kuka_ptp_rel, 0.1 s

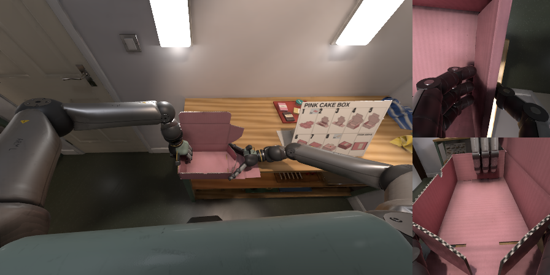R joints 39 61 -79 95 -22 39 122, 436 -136 859, 5 94 -32, 100 -6 0, 126, tips 0 -91 136, 23 100 132, 0 91 138, -23 91 138. L joints 83 28 -104 103 -71 -9 72, 467 89 862, 0 -7 -100, 4 100 -7, 20, tips 0 20 146, 23 -15 147, 0 -17 146, -23 -16 147. Torso joints 784. Base. Head -4 54. Camera 128 -7 1501, 59 -4 -81, -7 -100 0

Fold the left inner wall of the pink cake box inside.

R: SET_middle({middle_x 0.0, middle_y 6.4, middle_z -4.6})
L: PTP_REL {A1 -0.13, A2 0.26, A3 0.09, A4 -0.03, A5 0.31, A6 0.12, A7 -0.36}
L: GRIP(13.1)
L: SET_thumb({thumb_x 0.0, thumb_y -2.9, thumb_z -0.4})
